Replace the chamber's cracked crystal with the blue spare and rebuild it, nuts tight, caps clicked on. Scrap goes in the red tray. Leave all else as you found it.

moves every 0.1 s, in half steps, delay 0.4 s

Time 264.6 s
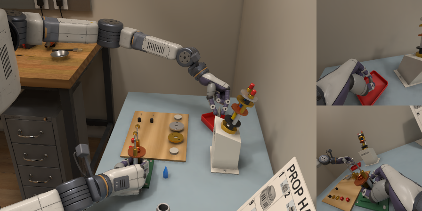C530 R483653437515536592599488488007t522531624i517563625m506543572r490540564l479539558e380638355 L550650502501582442400503503003t516466624i516442626m507455564r490457557l478458552e452603566

L497516495
L497524495501500502500
L501526497t500495499m499501501r500500501
L502526499
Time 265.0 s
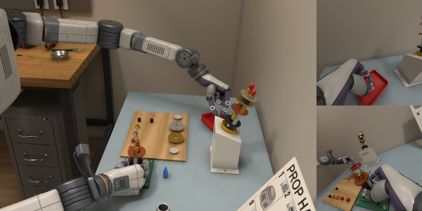C530 R483653437515536592599488488007t522531624i517563625m506543572r490540564l479539558e380638355 L550651502501582442400503503002t516466624i516441626m507455566r490458559l478459553e452603566

L504524500
L504520500
L504514498
L504510498
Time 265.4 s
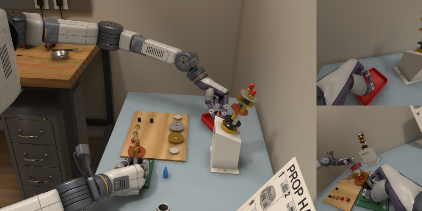C530 R483653437515536592599488488007t522531624i517563625m506543572r490540564l479539558e380638355 L549655501500582442400502503002t516466624i516442626m506456566r490458559l478459553e451605565

hold
hold
hold
Lt500497499i500503499
